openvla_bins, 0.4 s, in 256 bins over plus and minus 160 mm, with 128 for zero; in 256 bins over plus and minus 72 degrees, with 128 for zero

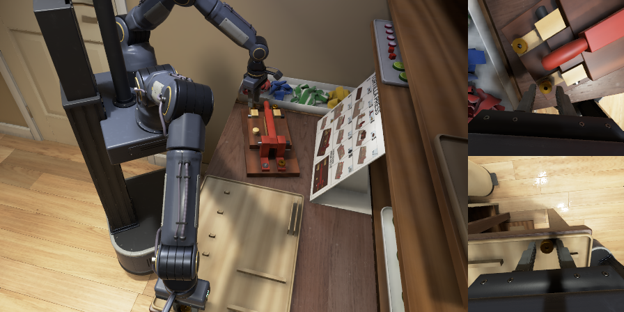R -114 359 792, -3 71 70, -97 -19 15, 36. L 78 -215 1317, -3 71 70, -53 58 -61, 36. Base. Camera 1601, 3 -71 -70

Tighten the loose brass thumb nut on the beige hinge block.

128 128 128 128 128 128 1 128 128 128 128 128 128 83 128 128 128
